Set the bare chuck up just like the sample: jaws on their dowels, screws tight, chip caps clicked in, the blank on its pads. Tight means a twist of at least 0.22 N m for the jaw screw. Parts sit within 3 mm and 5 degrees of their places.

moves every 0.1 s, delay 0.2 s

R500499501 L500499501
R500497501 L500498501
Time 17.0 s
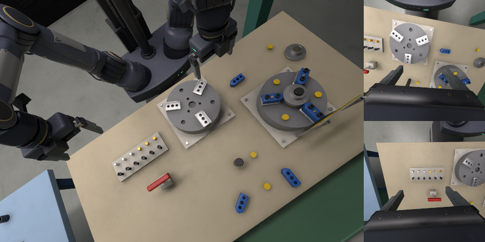C571 R410608268499600500579501561110e376567336 L504614327500600500579500561110e496567404

R500493501e500494500 L500493501e500494500
R500487502e500486500 L499487502e500486500
R500480502e500480500 L499480502e500480500
R500475501e501479499 L500476501e500479499
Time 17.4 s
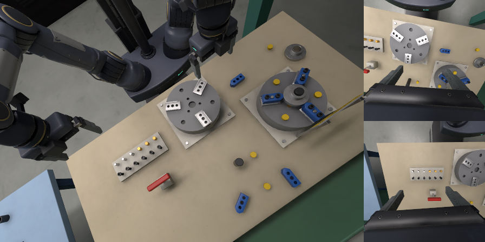C571 R410605268499600500579500561110e376564336 L504611327500600500579500561110e496564404

R500472501e502478499 L500472501e500478498
R500473501e502477499 L500473501e500478499
R500476502e501478500 L500476501e500478499
R499477501e500478500 L500478501e500478500
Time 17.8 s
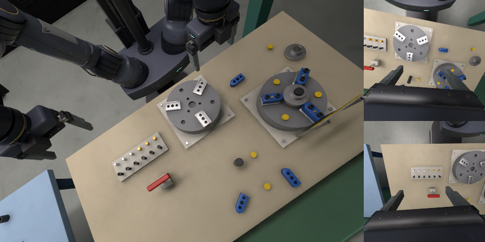C571 R410594268499600500579500561110e377555336 L504601327500600500579500561110e496555404

R499478501e500478500 L500478501e500478500
R500478501e500478500 L500478502e500478500
R500478502e500479500 L500478502e500479500
R500479502e500479500 L500479501e500479500
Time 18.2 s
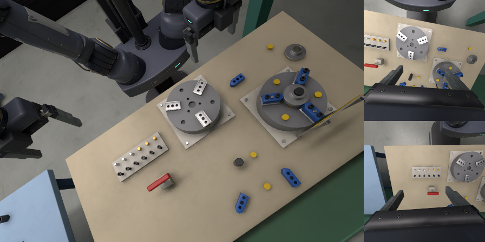C571 R410585268500600500579500561110e377545336 L504591327500600500579500561110e496546404

R500478502e500478500 L500478501e500478499
R500477501e501478500 L499478501e500478500
R500477501e501478500 L499477502e500478500
R500479502e500479500 L500479502e500479500
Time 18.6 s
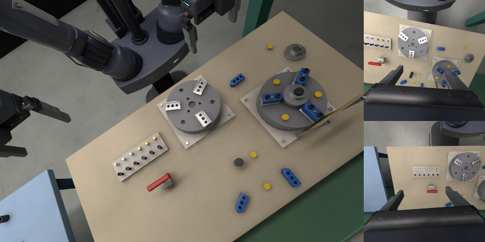C571 R410576268499600500579501561110e377536336 L504582327500600500579500561110e496537404

R500482502e499479500 L500482502e501479500
R499486501e499481501 L500487501e501481500
L500494501
hold
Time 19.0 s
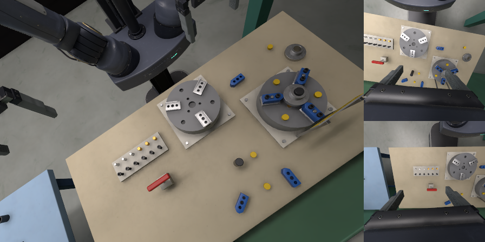C571 R410569268499600500579501561110e376528336 L504575327500600500579500561110e496528404

R500499502
hold
hold
hold
B502504493
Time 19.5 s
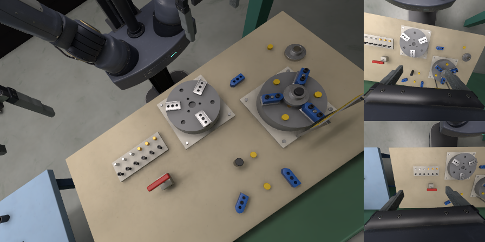C571 R410568268499600500579500561110e376527337 L504575327500600500579500561110e496528404

R500499501 B505513481
B509523465
B513532451
B517538441
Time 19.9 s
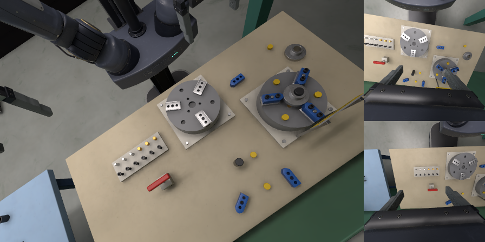C571 R407569270500600500582500557110e378527340 L505575324500600500582500557110e501528402

B519544432
B521546427
B522548424
B521547426
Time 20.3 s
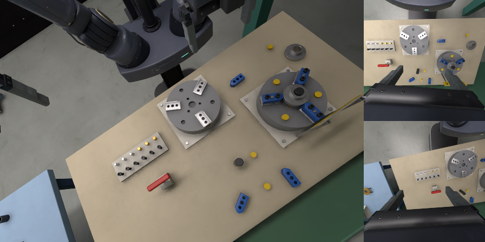C571 R402568280499600500591500540110e386527354 L508575314500600500591500541110e518528391

B519544432
B518540438
B514532450
B510524462
